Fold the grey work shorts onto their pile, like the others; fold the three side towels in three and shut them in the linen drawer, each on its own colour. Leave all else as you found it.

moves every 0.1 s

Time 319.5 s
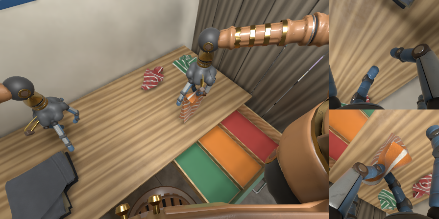C557 R542657375501600500440501580002t500490678i615500677m500511677r384500677e634555337 L384674339506600506411508455044t500532679i646500657m500469679r354500657e333557254 E485557

hold
hold
hold
hold
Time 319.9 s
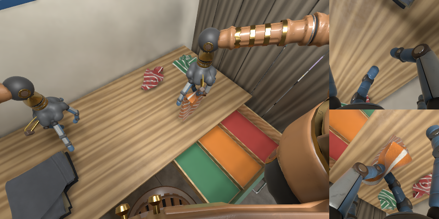C557 R542657375501600500440501580002t500490678i615500677m500511677r384500676e634555337 L384674339506600506411508455044t500532679i646500657m500469679r354500657e333557254 E485557

hold
hold
hold
hold
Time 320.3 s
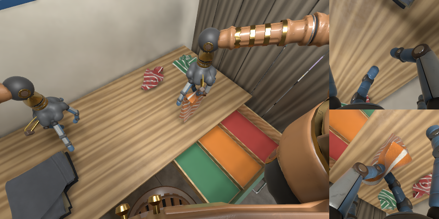C557 R542657375501600500440501580002t500490678i615500677m500511677r384500676e634555337 L384674339506600506411508455044t500532679i646500657m500469679r354500657e333557254 E485557

hold
hold
hold
hold
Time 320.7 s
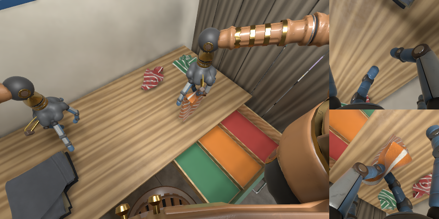C557 R542657375501600500440501580002t500490678i615500677m500511677r384500677e634555337 L384674339506600506411508455044t500532679i646500657m500469679r354500657e333557254 E485557

hold
hold
hold
hold
hold
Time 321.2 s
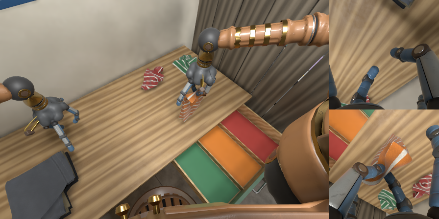C557 R542657375501600500440501580002t500490678i615500677m500511677r384500676e634555337 L384674339506600506411508455044t500532679i646500657m500469679r354500657e333557254 E485557

hold
hold
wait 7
B500500493
B500500478
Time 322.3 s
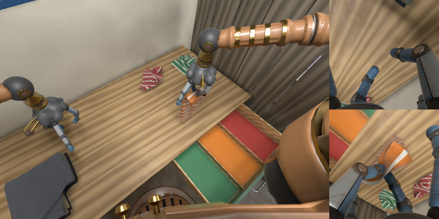C557 R542657375501600500440501580002t500490678i615500677m500511677r384500677e634555338 L385674339507600506411509455044t500532679i646500657m500469679r354500657e333557253 E485557

B500500462
R503500500500500501500 B500500449
B500500440
B500500437
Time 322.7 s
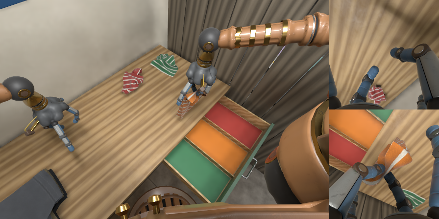C557 R542657375500600499440501580002t500490678i615500677m500511677r384500676e631555340 L385674339507600506411509455044t500532679i646500657m500469679r354500657e332557250 E485557

R501499498 B500500440
B500500448
B500500461
B500500478
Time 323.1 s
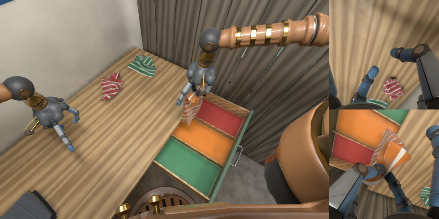C557 R542657375500600499440500580002t500490678i615500677m500511677r384500676e633555337 L384674339506600506411508455044t500532679i646500657m500469679r354500657e332557253 E485557

hold
hold
hold
hold
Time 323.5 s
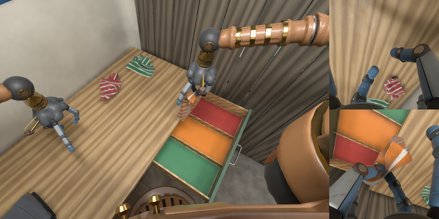C557 R542657375500600499440500580002t500490678i615500677m500511677r384500677e635556337 L384674339506600506411508455044t500532679i646500657m500469679r354500657e333557255 E485557

hold
hold
hold
hold
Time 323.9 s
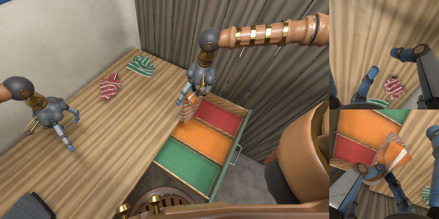C557 R542657375500600499440500580002t500490678i615500677m500511677r384500676e634555337 L384674339506600506411508455044t500532679i646500657m500469679r354500657e333557254 E485557

hold
hold
hold
hold
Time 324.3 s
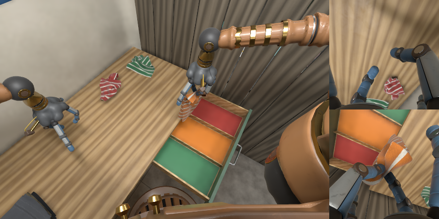C557 R542657375500600499440501580002t500490678i615500677m500511677r384500676e635555337 L384674339506600506411508455044t500532679i646500657m500469679r354500657e333557254 E485557

hold
hold
hold
hold
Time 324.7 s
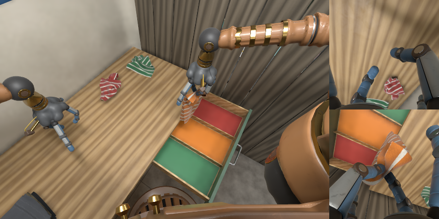C557 R542657375500600499440501580002t500490678i615500677m500511677r384500676e635555337 L384674339506600506411508455044t500532679i646500657m500469679r354500657e333557254 E485557

hold
hold
hold
hold
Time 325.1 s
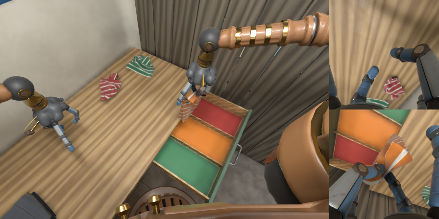C557 R542657375500600499440501580002t500490678i615500677m500511677r384500676e635555337 L384674339506600506411508455044t500532679i646500657m500469679r354500657e333557254 E485557

hold
hold
hold
hold
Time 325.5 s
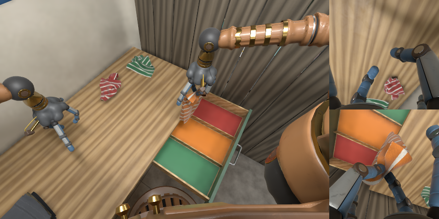C557 R542657375500600499440501580002t500490678i615500677m500511677r384500676e635555337 L384674339506600506411508455044t500532679i646500657m500469679r354500657e333557254 E485557

hold
hold
hold
hold
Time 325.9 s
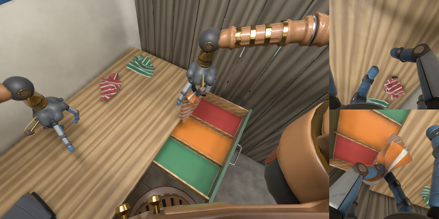C557 R542657375500600499440501580002t500490678i615500677m500511677r384500676e635555337 L384674339506600506411508455044t500532679i646500657m500469679r354500657e333557254 E485557

hold
hold
hold
hold
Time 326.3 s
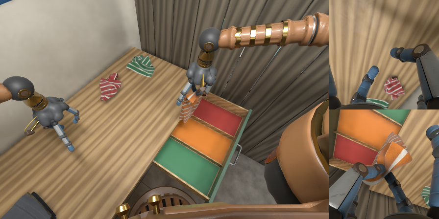C557 R542657375500600499440501580002t500490678i615500677m500511677r384500676e635555337 L384674339506600506411508455044t500532679i646500657m500469679r354500657e333557254 E485557

hold
hold
hold
hold
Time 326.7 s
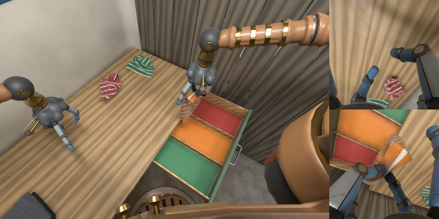C557 R542657375500600499440501580002t500490678i615500677m500511677r384500677e635555337 L384674339506600506411508455044t500532679i646500657m500469679r354500657e333557254 E485557

hold
hold
hold
hold
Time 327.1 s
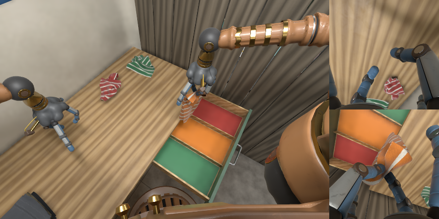C557 R542657375500600499440501580002t500490678i615500677m500511677r384500676e635555337 L384674339506600506411508455044t500532679i646500657m500469679r354500657e333557254 E485557

hold
hold
hold
hold
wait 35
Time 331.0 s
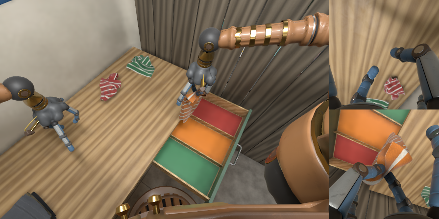C557 R542657375500600499440501580002t500490678i615500677m500511677r384500677e635555337 L384674339506600506411508455044t500532679i646500657m500469679r354500657e333557254 E485557

R500503498500498500500
R499508498500496500500
R498515498500494500500
R498519498501492500500
